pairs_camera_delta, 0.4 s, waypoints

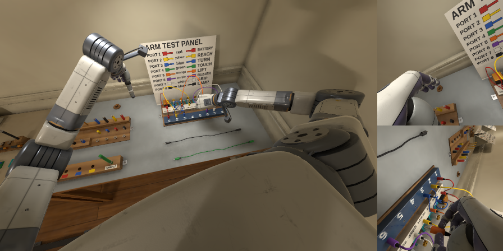R 84 -126 781, -1 -20 98, -98 20 4, 2, tips 17 34 106, 18 56 108, 6 45 63, -10 43 56, -22 42 51. L -255 -167 564, 0 54 84, 46 75 -48, 96, tips 15 12 123, 21 -106 124, 4 -106 125, -13 -107 122, -28 -104 102. Base. Camera 740, 0 -54 -84

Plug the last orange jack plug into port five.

R: position x=-14 y=-7 z=+56 rotation rx=+14.4 ry=-9.7 rz=+6.9 grip=-1 thumb thumb_x=+1 thumb_y=+7 thumb_z=-3 index index_x=+1 index_y=-7 index_z=-4 middle middle_x=+0 middle_y=+0 middle_z=+1 ring ring_x=+0 ring_y=+0 ring_z=+0 little little_x=+1 little_y=+0 little_z=+1 | L: position x=+0 y=+0 z=+0 | base forward=+0 left=+0 turn_left=+0.0
